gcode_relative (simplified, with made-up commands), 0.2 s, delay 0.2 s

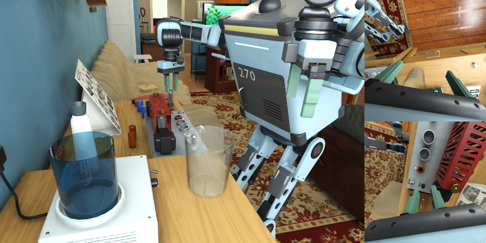R 334 -261 192, 0 0 -100, 97 26 0, 31. L 327 364 332, 0 0 -100, 57 82 0, 110. Base. Camera 757 692 496, -41 -82 -40, -90 44 1

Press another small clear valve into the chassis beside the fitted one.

T1 G91 G1 X-8.0 Y-56.0 Z1.4
